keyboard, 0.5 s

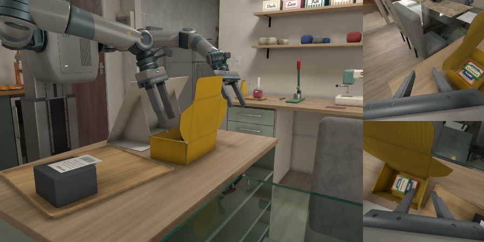R -49 188 925, 33 94 -7, -37 6 -93, 57. L 231 178 1166, 29 72 -64, -89 -5 -46, 56. Base. Camera 345, 0 21 98, 100 0 0

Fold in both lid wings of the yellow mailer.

R> d16 r7 s123 k4 q13 l18 L> a1 r1
